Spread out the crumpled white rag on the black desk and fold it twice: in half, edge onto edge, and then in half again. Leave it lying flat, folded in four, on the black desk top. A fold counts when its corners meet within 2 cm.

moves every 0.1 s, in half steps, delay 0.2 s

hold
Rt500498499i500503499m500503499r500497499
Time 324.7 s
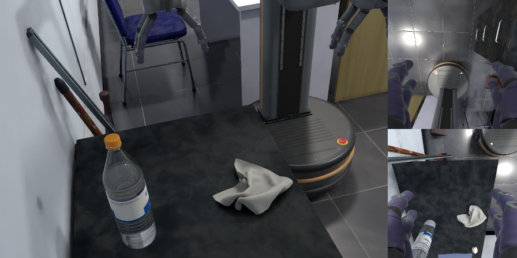C538 R471625498500600500598500519151t522413676i522587676m478587676r478413676e460566604 L608641513500600500402500481151t522588676i522412676m478412676r478588676e698589566

Rt500490494i500510495m500510495r500490495
Rt500480487i500520489m500520489r500480489
Rt500476483i500524485m500524485r500476485
R500500500t500483486i500519487m500519487r500481487
hold
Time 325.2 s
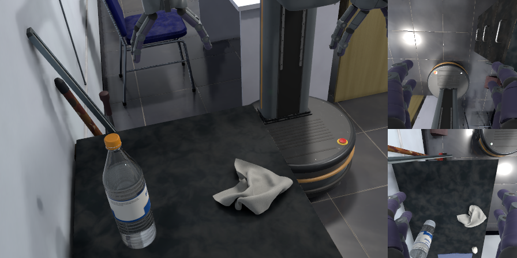C538 R471625498500600500598500519151t522393664i522605667m478605667r478395667e460566603 L608641513500600500402500481151t522588676i522412676m478412676r478588676e698589566

Rt500498497
hold
Rt500503503i500499501m500499501r500501501 Lt500499500i500501500m500501500r500499500
R515516483496498498500t500512510i500489506m500489506r500511506 L492504497497508503500t500491500i500509500m500509500r500491500
R536542454489496497500t500513511i500487508m500487508r500513508 L476510492491522505500t500488500i500512500m500512500r500488500
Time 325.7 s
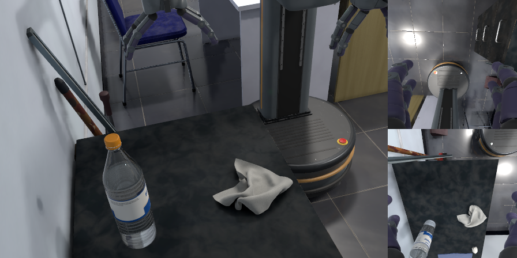C538 R471625498500600500598500519151t522385656i522615659m478615659r478385659e460566603 L608641513500600500402500481151t522588676i522412676m478412676r478588676e698589566

R549562436485496495500t500510508i500488507m500488507r500512507 L466516488487530507500t500489500i500511500m500511500r500489500
R552566430482496495500t500509507i500490506m500490506r500510506 L466518485487530507500t500493500i500511500m500511500r500489500
R554564432480496494500t500509506i500486509m500486509r500514509 L468518487489530508500t500495500i500511500m500511500r500489500
R552562433480496494500t500509506i500488508m500488508r500512508 L466516488487530510500t500495500i500511500m500511500r500489500
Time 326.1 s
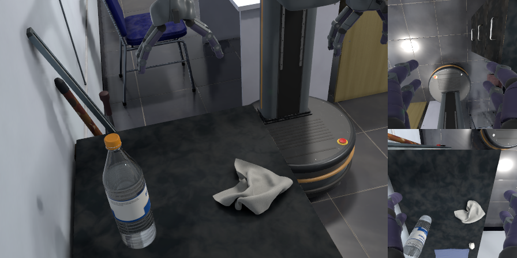C538 R479635487503600492598499522151t522399667i522602667m478602667r478398667e460571596 L602644510496600494400496498130t522574676i522426676m478426676r478574676e697591565

R552562433479496495500t500509505i500488506m500488506r500512506 L466516488486530508500t500494500i500511500m500511500r500489500
R552562430479496495500t500508504i500487503m500487503r500513503 L465518487486530508500t500493500i500511500m500511500r500489500
R552562430480496494500t500507502i500488501m500488501r500512501 L465518487487530510500t500492500i500511500m500511500r500489500
R552562430480494494500t500506500i500488500m500488500r500512500 L468518487487532510500t500491500i500511500m500511500r500488500
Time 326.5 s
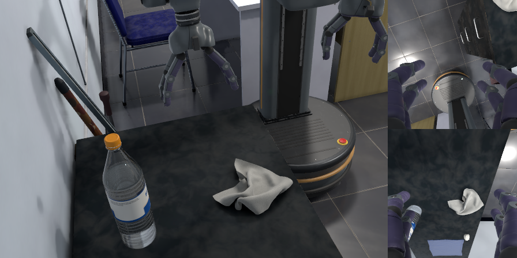C538 R490649472506598479597499525151t522411675i522588675m478588675r478412675e461574587 L594647507487598486403491522108t522567676i522439676m478439676r478561676e696595563

R554562432477494494500t500506500i500489500m500489500r500511500 L468518487487532507500t500491500i500512500m500512500r500488500
R551562432477496494500t500507500i500489500m500489500r500511500 L465516487487530507500t500491500i500512500m500512500r500488500
R551562432479496492500t500510500i500489500m500489500r500511500 L465516487487530510500t500491500i500512500m500512500r500488500
R551564432480496494500t500510500i500489500m500489500r500511500 L468518487487530510500t500491500i500512500m500512500r500488500
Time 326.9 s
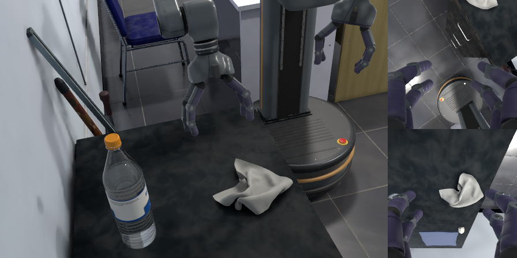C538 R502663456511594467596499529133t522420676i522572676m478572676r478428676e467575575 L586651504478596482412489545083t522556676i522453676m478453676r478546676e695599562

R554564432479496495500t500510500i500496500m500496500r500504500 L469518485487530510500t500489500i500505500m500505500r500495500
R554562432477496494500t500509500i500495500m500495500r500505500 L466518485487530510500t500488500i500506500m500506500r500494500
R539546451483496494500t500509500 L476512490490522507500t500488500
R516520479t500498500i500498500m500498500r500502500 L489504497t500496499i500508498m500508498r500492498
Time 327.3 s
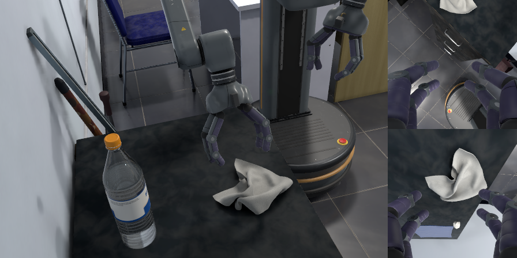C538 R513677441515588456595500532110t522433676i522561676m478561676r478439676e474579562 L578655501467592479426488566059t522543676i522465676m478465676r478535676e694604561

Rt500508500i500483499m500483499r500517499 Lt500486496i500523493m500523493r500477493
R501494501497500500500t500503500i500499500m500499500r500501500 Lt500495499i500506499m500506499r500494499
Rt500505499i500497500m500497500r500503500 Lt500487497i500512496m500512496r500488496
Ri500508500m500508500r500492500 L501502499500500500500t500504502i500487504m500487504r500513504
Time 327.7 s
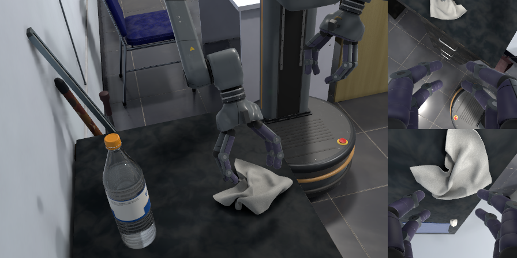C538 R516681436518586451594500533092t522440677i522551676m478551676r478449676e475581560 L575656500464591478431489571030t522529674i522480673m478480673r478520673e694605561

Li500488503m500488503r500512503
R501500499
hold
hold
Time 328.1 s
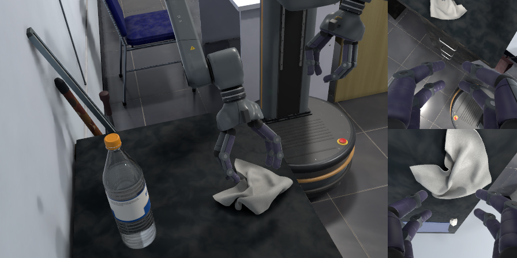C538 R517681436517585451594500533096t522442676i522557676m478557676r478443676e475581560 L575656500464591478431489571040t522531676i522471676m478471676r478529676e694605561

hold
R500514500 L486508494494514503500
R500530500 L471514489489526505500
R500540500 L465518484489530508500
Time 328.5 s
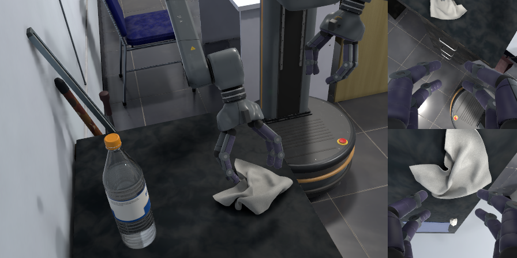C538 R517682435517585451594500533097t522442676i522558676m478558676r478442676e476581559 L574657500462590478434490574044t522532676i522469676m478469676r478531676e694606561

R500540500 L465518484487532510500
R499536501 L466518485486532508500
R499534501 L466516488486530508500
R500536500 L466516485487530510500
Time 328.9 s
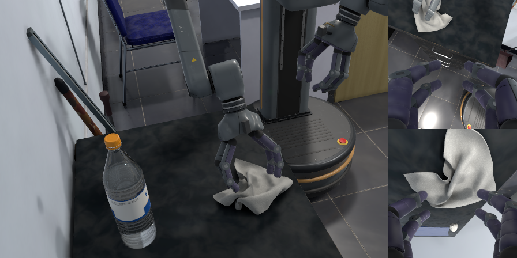C538 R517690435517585451594500533097t522442676i522558676m478558676r478442676e477584558 L567660497453586480451494587044t522532676i522469676m478469676r478531676e691611560

R501536501 L469518485489528508500
R500522500e507502493 L480512491493516504500
hold
L500498500499500501500
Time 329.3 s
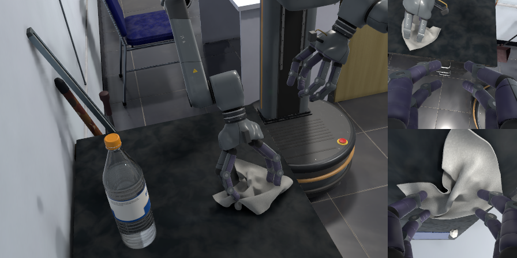C538 R517697435518585451594499533097t522442676i522558675m478558676r478442676e478587555 L559664494445582484472500596044t522532676i522469676m478469676r478531676e686619559

hold
R497506506500502503500t500497500i500503501m500503500r500497500
R485506522500512503500t500493500i500507501m500506500r500494500
R472504543499520501500t500496500i500505501m500503500r500497500
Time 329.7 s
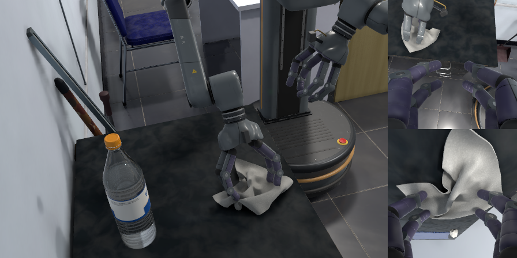C538 R517697435518585451595499533098t522441676i522559676m478559676r478441676e478586555 L559664494444581484472500596044t522532676i522469676m478469676r478531676e687619559

R466504554500524503500t500491500i500512500m500509500r500491500
R466506554501526501500t500498500i500505500m500503500r500497500
R472504555501526501500t500492500i500512499m500510500r500490500
R478504558503526503500t500499500i500504500m500502500r500498500
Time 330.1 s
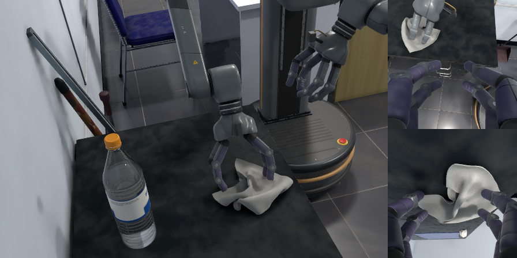C538 R510697445509585448599499515118t522432676i522570676m478566676r478434676e479575559 L559664494444581484472500596044t522532676i522469676m478469676r478531676e687619559

R483504560503526503500t501489500i500512499m500510500r500490500
R487504559501526501500t501496500i500504500m500503500r500497500
R489502549501520501500t501488500i500511499m500510500r500490500
R492502538503516500500t501484499i500512499m500513500r500487500e547466494
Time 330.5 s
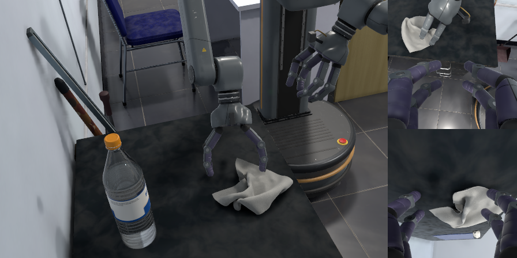C538 R507697458499585447600499496137t522424676i522580676m478574676r478426676e493558557 L559664494444581484472500596044t522532676i522469676m478469676r478531676e687619559

R494502531503514500500t501487499i500508500e521482499
R494502528501512501500t500497500i500498501m500503500r500497500e503490506
R495500532501514501500t500499499i500499500m500504498r500496498e496492510
R495502538501518501500t500496497i500503498m500506497r500494497e501488510
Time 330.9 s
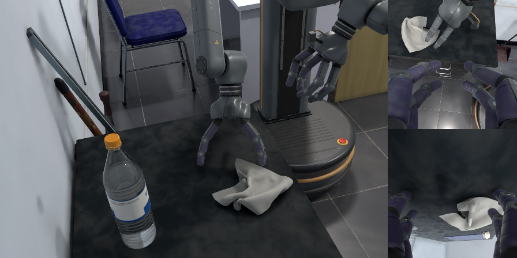C538 R505698465493585448599500486151t522409675i522590675m478586676r478414676e499553557 L559664494444581484472500596044t522532676i522469676m478469676r478531676e686619559

R495502538500520500500i500505497m500507497e497492511
R497502525t500498499e473504515
Rr500498499e453518517
Rt500501501e454522516
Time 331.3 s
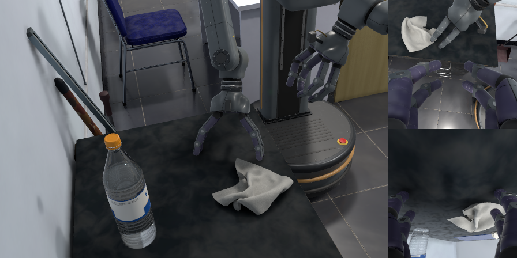C538 R504698472487585449597500475151t522406672i522592673m478592673r478408673e496552560 L559664494444581484472500596044t522532676i522469676m478469676r478531676e687619559

Re463520513
Re467520512
Rt500501500e467520512
Re467522512
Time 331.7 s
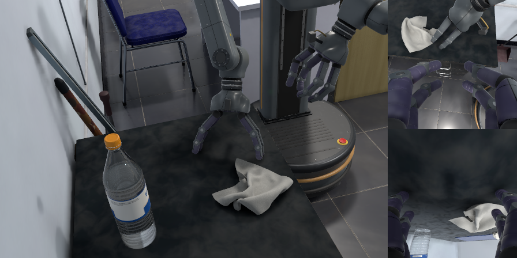C538 R504698473487585450597500475151t522406673i522593672m478593673r478407673e489555563 L559664494444581484472500596044t522532676i522469676m478469676r478531676e687619559

R500500500t500501500i500500501e469522513
Re470522515
Re471524514
Ri500499500e471524514
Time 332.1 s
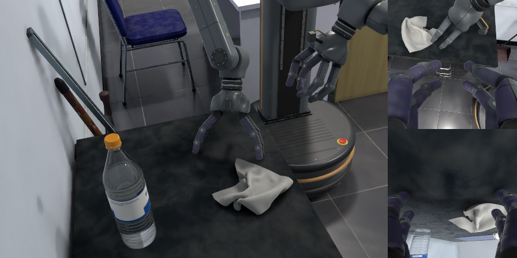C538 R504698473487585450597500475151t522407673i522594673m478593673r478407673e482559566 L559664494444581484472500596044t522532676i522469676m478469676r478531676e687619559

Re471526514
Re471526514
Re474526514
Re474528514
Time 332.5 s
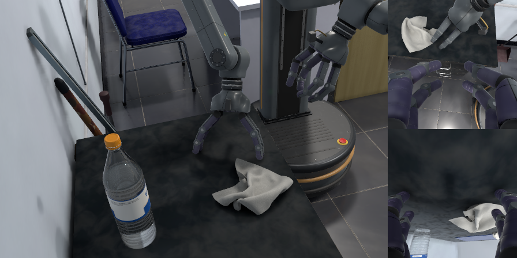C538 R504698472487585450597500475151t522407673i522593673m478593673r478407673e474566570 L559664494444581484472500596044t522532676i522469676m478469676r478531676e687619559

Re476528515
Re477528514
Re477530514
Re478528515
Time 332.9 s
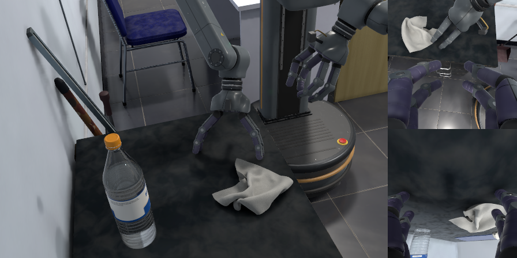C538 R504698472487585450597500475151t522407673i522593673m478593673r478407673e470570572 L559664494444581484472500596044t522532676i522469676m478469676r478531676e687619559

Re480530514
Re480532514
Re480534514
Re483532514
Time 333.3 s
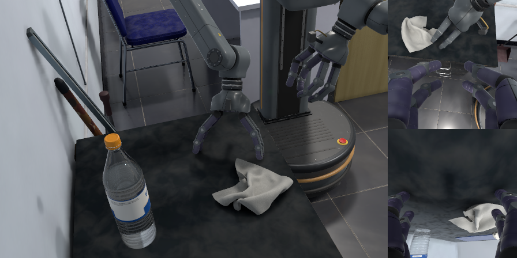C538 R504698472487585450597500475151t522407673i522593673m478593673r478407673e465578576 L559664494444581484472500596044t522532676i522469676m478469676r478531676e687619559

Re486530511
Re484530515
Re487530512
Re488530511
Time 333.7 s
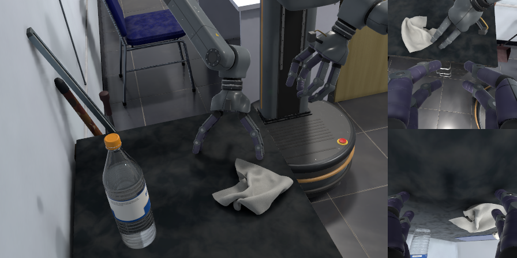C538 R504698472487585450597500475151t522407673i522593673m478593673r478407673e461585579 L559664494444581484472500596044t522532676i522469676m478469676r478531676e687619559

Re488530511
Re491526508
Re490526513
Re491528511
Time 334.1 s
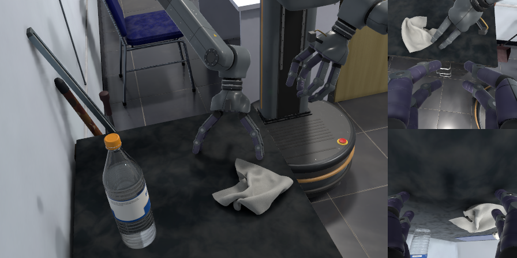C538 R504698472487585450597500475151t522407673i522593673m478593673r478407673e459591582 L559664494444581484472500596044t522532676i522469676m478469676r478531676e687619559

Re493526510
R500502508500506500500t500494496i500506496m500506496r500494496
R497504531500516500500t500493496e487532524
R495504541500518500500
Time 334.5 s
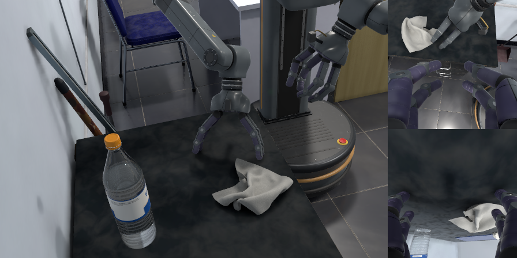C538 R504698473486585450596500473151t522406672i522594672m478594672r478406672e457595584 L559664494444581484472500596044t522532676i522469676m478469676r478531676e687619559

R497502525t500499499r500498499
R498492507500504500500
R500470500
R500450500t500509505i500494504m500493504r500507504
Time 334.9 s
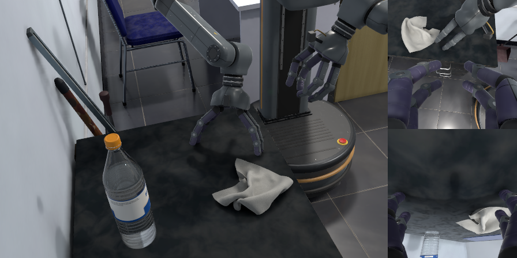C538 R503698479482585451594500465151t522401669i522598669m478599669r478401669e455602589 L559664494444581484472500596044t522532676i522469676m478469676r478531676e687619559

R499448501501496501500t500512507i500489507m500488507r500513507
R497456503504488502500i500489506m500489506r500512506
R496466501511480503500t500507502i500488503m500489503r500511503
R493474501514472503500t500505501i500488501m500489501r500511501
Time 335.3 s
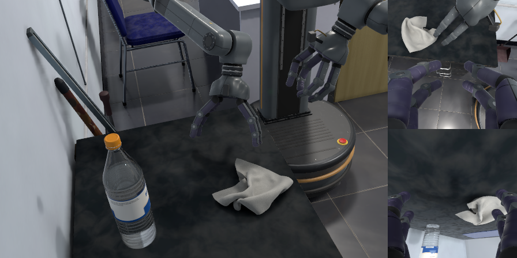C538 R502688479484586452595501469151t522412675i522590675m478589675r478411675e453612596 L559664494444581484472500596044t522532676i522469676m478469676r478531676e687619559

R493476501515468505500t500504500i500487500m500487500r500513500
R491480505515470505500t500504500i500488500m500488500r500512500
R491478503515470505500t500507500i500488500m500488500r500512500
R491480503517470503500t500510500i500488500m500488500r500512500
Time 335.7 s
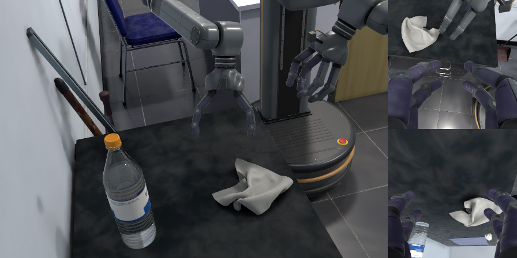C538 R501682480491591459599506492136t522418676i522573676m478573676r478427676e453615598 L559664494444581484472500596044t522532676i522469676m478469676r478531676e687619559

R493478501517468503500t500510500i500488500m500488500r500512500
R491478503517468503500t500510500i500488500m500488500r500512500
R491478503515470505500t500509500i500488500m500488500r500512500
R493480504515470505500t500509500i500488500m500488500r500512500
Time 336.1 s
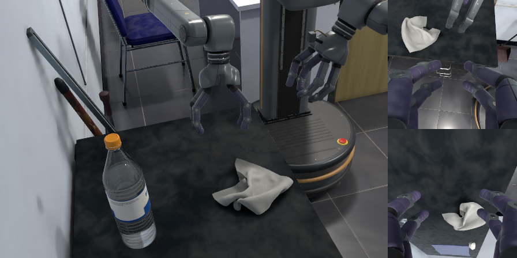C538 R500678481497595468599508514112t522430676i522560676m478561676r478440676e453612596 L559664494444581484472500596044t522532676i522469676m478469676r478531676e687619559

R494480503517470503500t500510500i500490500m500490500r500510500
R493478501517468503500t500510500i500495500m500495500r500505500
R493478501515468505500t500511500i500496500m500496500r500503500
R493480504515470505500t500510500i500498500m500498500
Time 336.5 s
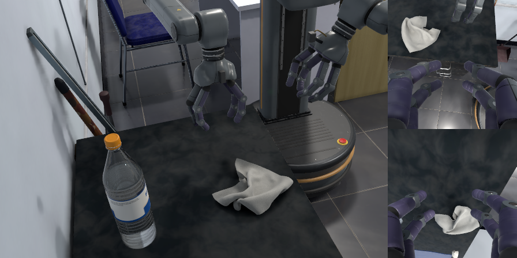C538 R498673482501598482591507541084t522444676i522547676m478547676r478454676e454602591 L559664494444581484472500596044t522532676i522469676m478469676r478531676e687619559

R493480504517470503500t500501500i500495500m500495500r500505500
R494480503517470503500t500510499i500482497m500481497r500519497
R494480503515468505500t500501500i500499500m500499500r500501500e516466473
R496482501513474502500t500503500i500505501m500505501r500495501e513478479
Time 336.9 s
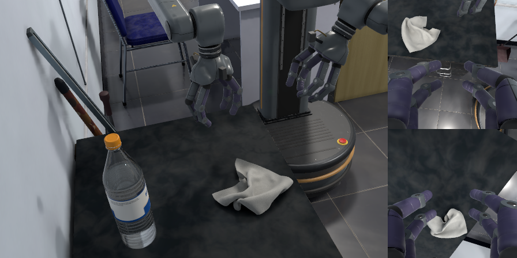C538 R496669483501600494578503562068t522452676i522539675m478539675r478461675e457592585 L559664494444581484472500596044t522532676i522469676m478469676r478531676e687619559

R499490501507486502500m500510501r500490501
hold
R499500501500500500500
hold
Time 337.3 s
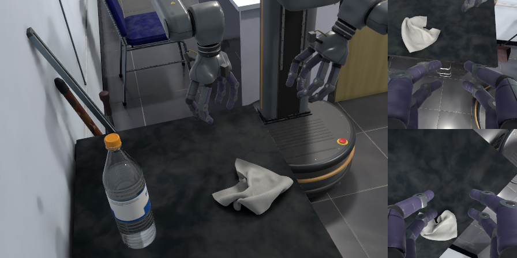C538 R496667483500600500570500572069t522455676i522544676m478544676r478456676e459589582 L559664494444581484472500596044t522532676i522469676m478469676r478531676e687619559

R500502500 L500502500
R503512500e500514500 L500514500e500508500
R501528501e500530500 L500530500e500524500
R500544500e500540500 L500544500e500538500
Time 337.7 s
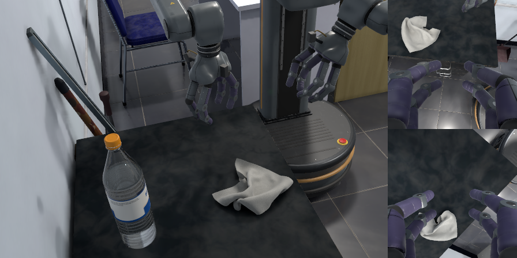C538 R496667483500600500570500572070t522455676i522544676m478544676r478456676e459589582 L559664494444581484472500596044t522532676i522469676m478469676r478531676e687619559

R499552499e500542500 L500552500e500546500
R500548500e500542500 L501548501e500546500
R501542501e500542500 L503542500e500542500
R501538501e499542501 L501536501e500540500
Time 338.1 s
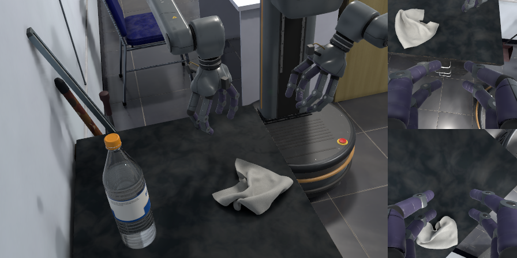C538 R496679483500600500570500572070t522455676i522544676m478544676r478456676e459599582 L559676494444581484472500596044t522532676i522469676m478469676r478531676e687629559

R500536500e499540501 L500536500e500538500
R500528500e499536501 L500528500e499534499
R500514500e500526503 L500514500e499522499
hold
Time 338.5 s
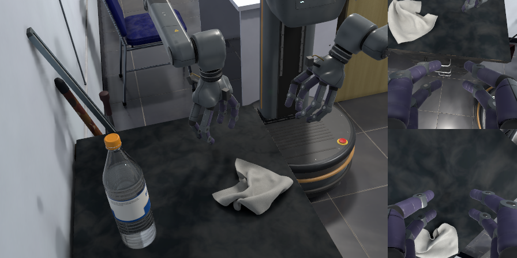C538 R496686483500600500570500572070t522455676i522544676m478544676r478456676e459608582 L559684494444581484472500596044t522532676i522469676m478469676r478531676e687637559

hold
hold
hold
R515498469501514501500t500497500i500504500m500504500r500497500
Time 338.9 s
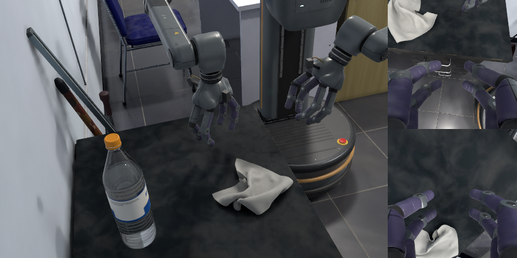C538 R496686483500600500570500572070t522455676i522544676m478544676r478456676e459609582 L559684494444581484472500596044t522532676i522469676m478469676r478531676e687638559

R530494438504530502500t500489500i500512500m500512500r500488500
R538494424506534503500t500488500i500513500m500512500r500488500
R537494426504532504500r500491500
R536494427503532503500
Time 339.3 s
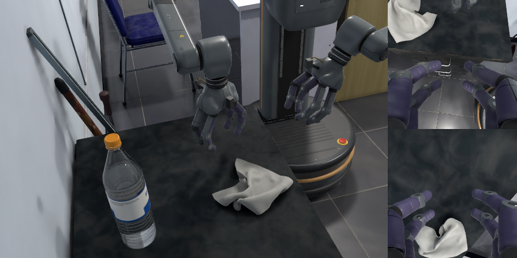C538 R501686473499600504581499558088t522446676i522553676m478554676r478447676e469599569 L559684494444581484472500596044t522532676i522469676m478469676r478531676e687638559

R534496429501534501500
R534500429501534501500e568504435
R533506430503530503500e569518436
R531516431500518503500e566528442
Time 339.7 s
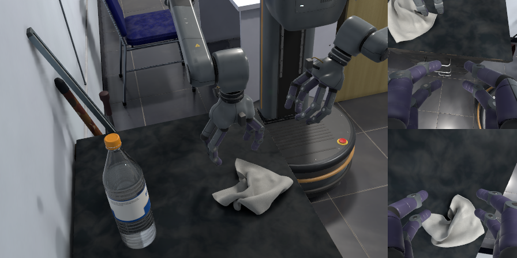C538 R508685457498600507593499536095t522443676i522557676m478557676r478443676e485596553 L559684494444581484472500596044t522532676i522469676m478469676r478531676e687638559

R525522440
R513516465
R506504489
hold
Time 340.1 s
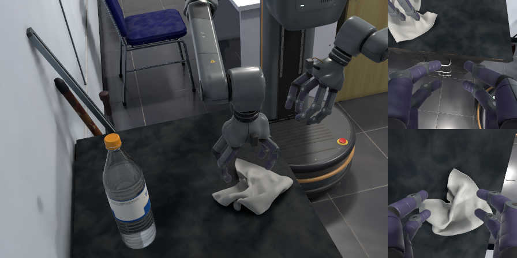C538 R514689445497600509596500528095t522443676i522557676m478557676r478443676e497602542 L559684493444581484472500596044t522532676i522469676m478469676r478531676e687638559

hold
hold
hold
hold
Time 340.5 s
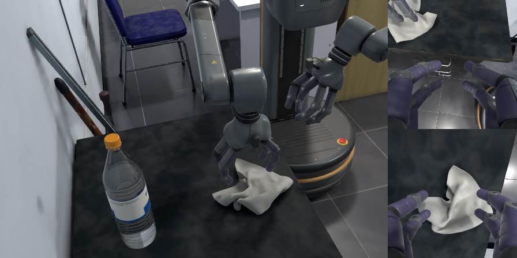C538 R514689445497600508596500528095t522443676i522557676m478557676r478443676e497602542 L559684494444581484472500596044t522532676i522469676m478469676r478531676e687638559

R499498501
hold
hold
hold
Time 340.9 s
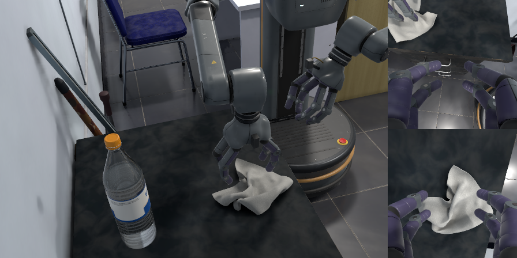C538 R513689445497600508596500528095t522443676i522557676m478557676r478443676e497602542 L559684494444581484472500596044t522532676i522469676m478469676r478531676e687638559

R501514501
R501528501
R500536500e506506497
R499534499e511500495
R500532500e511500495
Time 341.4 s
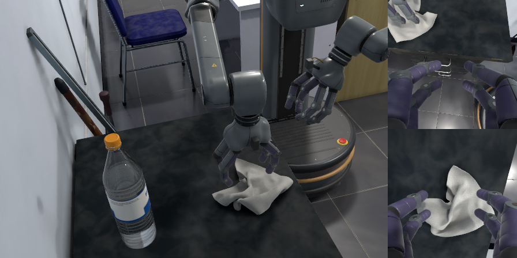C538 R513693445498600508596500528095t522443676i522557676m478557676r478443676e498603542 L559684494444581484472500596044t522532676i522469676m478469676r478531676e687638559

R501528501e511498495
R500518500e506498500
Re501498501
R499504501
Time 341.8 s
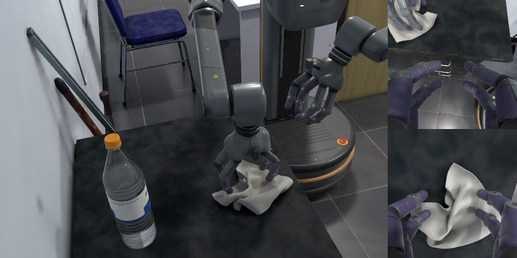C538 R513699445497600508596500529095t522443676i522557676m478557676r478443676e500603541 L559684494444581484472500596044t522532676i522469676m478469676r478531676e687638559

hold
Rt500499500i500501500m500502501r500498500
R498504504
R496506507500502500500t500497500i500503500m500504501r500496500
R494506511500506500500m500505500r500496500
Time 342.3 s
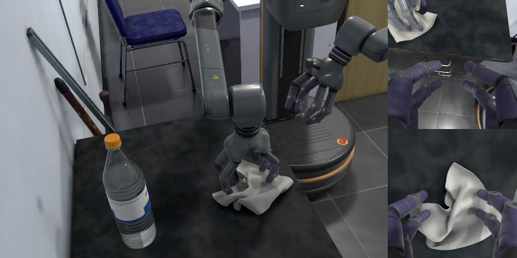C538 R513699445498600507596500528096t522442676i522558676m478557676r478442676e499603541 L559684494444581484472500596044t522532676i522469676m478469676r478531676e687638559

R491506517501506501500t500496500i500504500m500506500r500495500
R490506521501508501500t500496500i500504500m500507500r500494500
R488506522503510500500m500506500r500494500
R487506524503510500500t500496500i500505500m500507500r500493500
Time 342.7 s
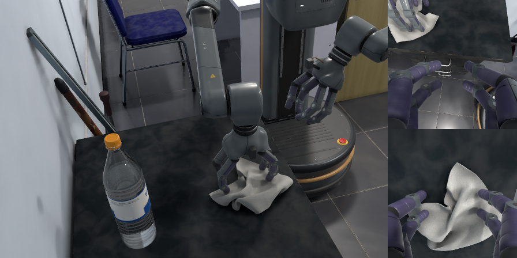C538 R512699447499600507597500525103t522439676i522561676m478563676r478438676e496601543 L559684494444581484472500596044t522532676i522469676m478469676r478531676e687638559

R488506522501510501500m500505500r500494501
R493504515
Rt500499500r500499500
R497504503m500499500r500501500
